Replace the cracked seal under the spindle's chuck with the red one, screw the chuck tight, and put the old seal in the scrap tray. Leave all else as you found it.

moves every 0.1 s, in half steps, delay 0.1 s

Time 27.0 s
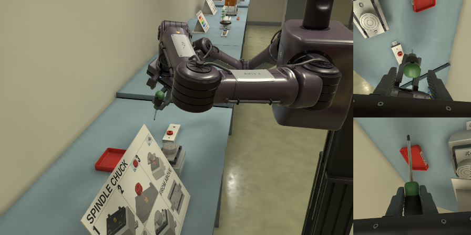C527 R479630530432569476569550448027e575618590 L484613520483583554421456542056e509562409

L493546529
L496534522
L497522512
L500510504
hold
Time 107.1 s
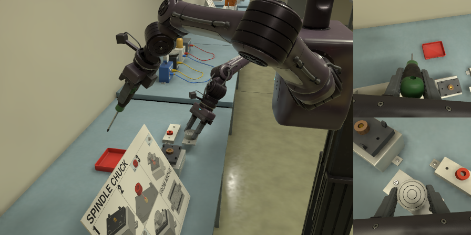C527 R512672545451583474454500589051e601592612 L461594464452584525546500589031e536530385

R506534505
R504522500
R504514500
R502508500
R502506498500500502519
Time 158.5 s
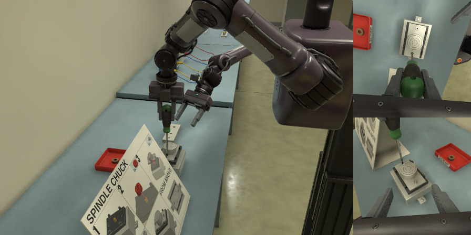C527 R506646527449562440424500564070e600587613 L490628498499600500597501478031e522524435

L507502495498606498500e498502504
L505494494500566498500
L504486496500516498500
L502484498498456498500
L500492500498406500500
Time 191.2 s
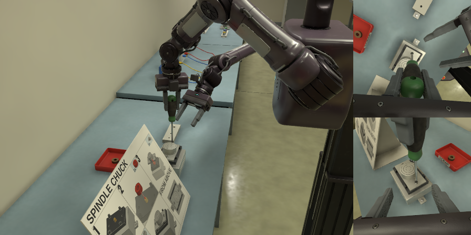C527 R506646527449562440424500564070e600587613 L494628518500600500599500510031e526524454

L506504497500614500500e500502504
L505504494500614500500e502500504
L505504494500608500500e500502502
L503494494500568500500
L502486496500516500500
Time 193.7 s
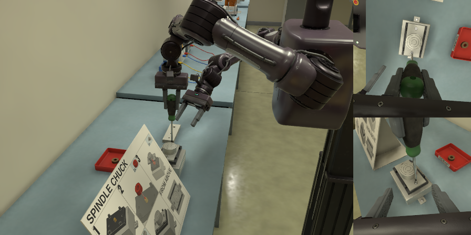C527 R505646527449561440424500564070e600587613 L494626517499600500400499503031e515537447

L504498496500398498500e503496506
L502500496500418498500e501498506
L502508498500452500500
L502516498
hold
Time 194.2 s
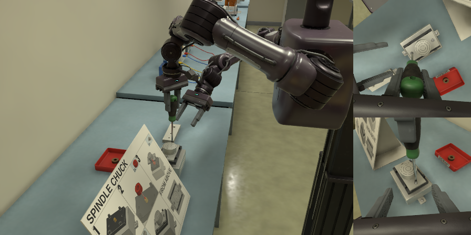C527 R506646527449562440424500564070e600587613 L495628517500600500424500436032e515537447

L502504496
hold
L502504496500500500500
hold
L500504496500508500500
L500504496500548500500
L500504496500592500500e513480509
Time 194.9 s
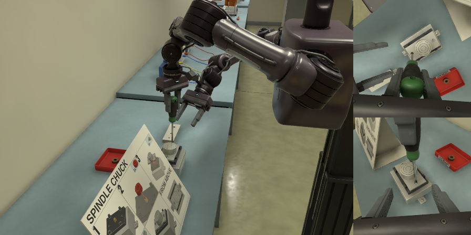C527 R506646527449562440424500564070e600587613 L495628517500600500422500437031e515537447

L500504496500612502500
L500504498500616502500
L498504498500616500500e520474518
L498504500500614500500
L500504500500614502500
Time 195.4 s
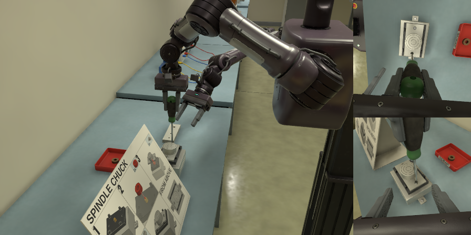C527 R506646527449562440424500564070e600587613 L494628517500600500405500530031e520530450

L502504500500616502500e524478520
L500504500502616502500
L502504500502616500500e511492511
L502504500500616500500e501502508
L502504500500616500500e497506506
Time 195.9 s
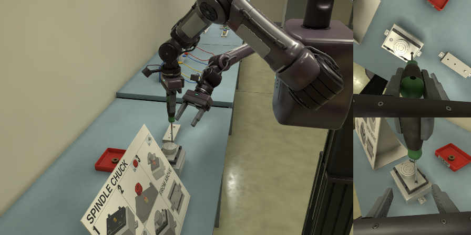C527 R506646527449561440424500564070e600587613 L493628517500600500483500599031e525524454

L502504500502614500500e496506504
L504504498502614500500e498506504
L506504499502616502500e498506502
L506504499502616500500e496506502
L504504498500614500500e499502506
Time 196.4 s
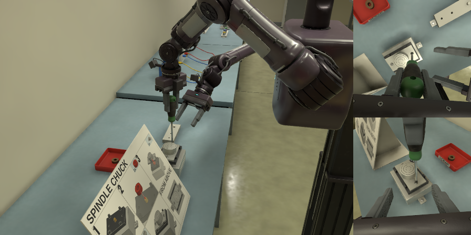C527 R506646527449562440424500564070e600587613 L494628518500600500580500561031e526524454

L504504498500614500500e501502506
L504504496500616500500e500504504
L504504496500616500500e498504502
L505504494500614500500e496504500
L505504494500606500500e498502500
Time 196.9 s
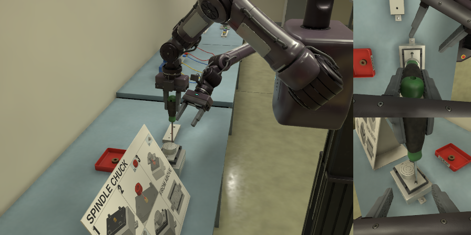C527 R506646527449561440424500564070e600587613 L494628518500600500590500457031e526524454

L505496494500568500500
L502486496500516500500e494504495
L500486498500456500500
L500494500500408500500
L500498498500388500500
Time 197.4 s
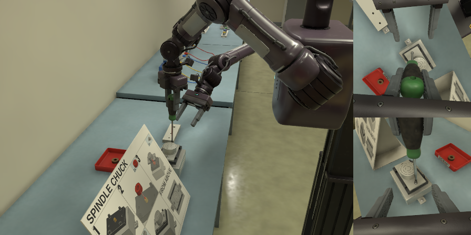C527 R505646527449562440424500564070e600587613 L495627518500600500571500429031e525525452

L500498498502384500500
L500498498502384500500
L498498498500384500500
L498498496500386500500e488522501
L500498496500386500500
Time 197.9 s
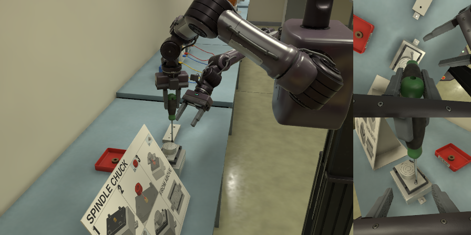C527 R505646527449562440424500564070e600587613 L494626518500600500595500532031e518533449

L500498496500384500500e486526499
L501500494500384500500e494514501
L501500494500384500500e498506502
L503498494500384500500e498504500
L503498494500386500500e500500500
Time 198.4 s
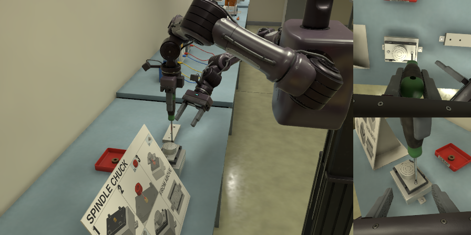C527 R505646527449562440424500564070e600587613 L493627518500600500513500599031e516537448

L503498494500386500500e502498500
L505498494500384500500e498504500
L505498494500384500500e498504498
L505498494500384500500e500502502
L504498496500384500500e502500504
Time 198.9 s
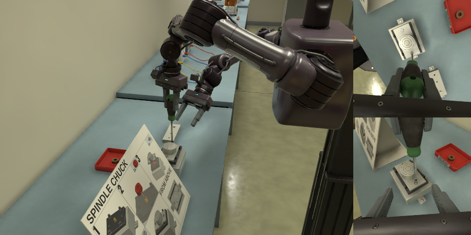C527 R506646527449562440424500564070e600587613 L494627517500600500417500555031e515537447

L506498499502384500500e502498502
L506498499502386500500e502498502
L504498496500398498500e500502504
L504500496500418498500e499504506
L504508498500452500500e501502506
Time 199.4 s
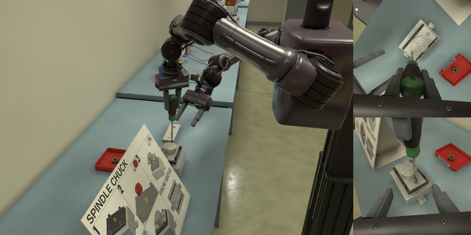C527 R506646527449561440424500564070e600587613 L494626517500600500412500453031e515537447

L502516498e501502508
L502512498e501502506
hold
L502504496500500500500
hold
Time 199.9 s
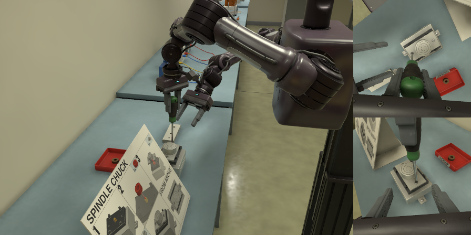C527 R506646527449562440424500564070e600587613 L495628517500600500424500435031e516536448

L500504496500508500500
L500504496500550500500
L498504496500594500500e513480509
L498504496500612502500
L500504496500614502500
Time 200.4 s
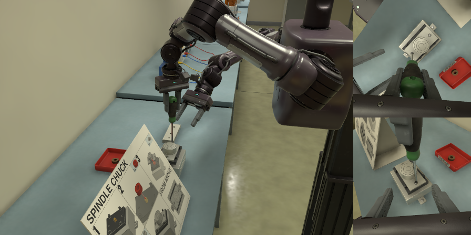C527 R506646527449561440424500564070e600587613 L494628517500600500406500467031e517534448

L498504498500616502500e522474518
L498504498500612502500
L500504498500594502500
L500504498500574502500
L500504498500564502500e515488516
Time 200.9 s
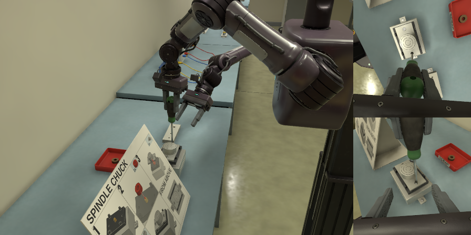C527 R506646527449562440424500564070e600587613 L494628517500600500422500563031e523527451

L500504498500562500500
L500504498500560502500e503500510
L502504500500560502500
L500504498500562500500e496508504
L500504498502564500500
